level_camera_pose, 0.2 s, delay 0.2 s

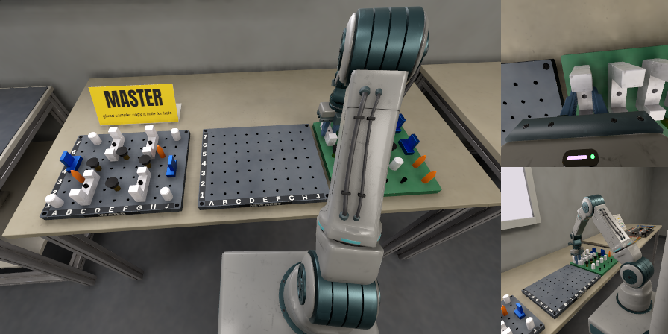R 279 607 586, 0 100 1, 100 0 7, 26. Base. Head -1 54. Camera 644, 0 81 58, 100 0 0
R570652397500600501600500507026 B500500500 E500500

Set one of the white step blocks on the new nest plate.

R569643396500600501600500507000 E499500
